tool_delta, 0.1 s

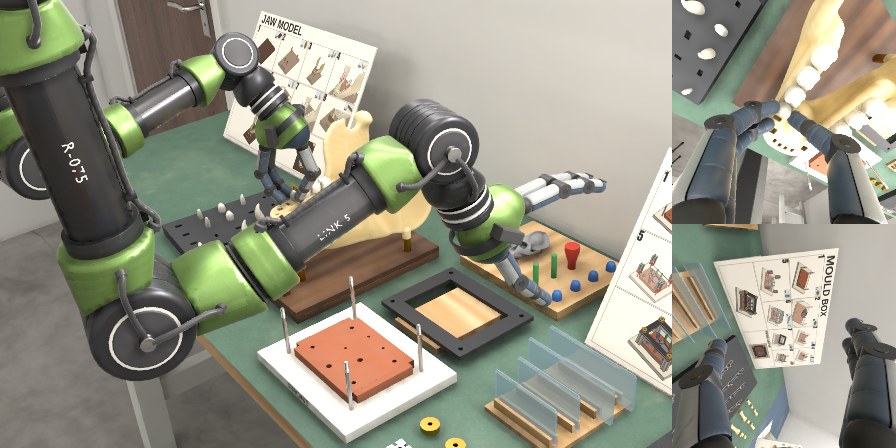R 215 547 882, 81 48 34, 40 -87 27, 126, tips 0 -75 146, 12 74 147, -12 74 147. L -137 659 1281, 2 100 -2, 92 -3 -40, 10, tips 0 12 145, 12 -13 145, -12 -17 146. Base. Camera 809, -5 49 87, 100 10 0

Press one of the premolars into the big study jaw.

R500500501500500500500t500500500i500500500m500500500 L500500505500500500490t500497499i500505498m500500500 B500500500
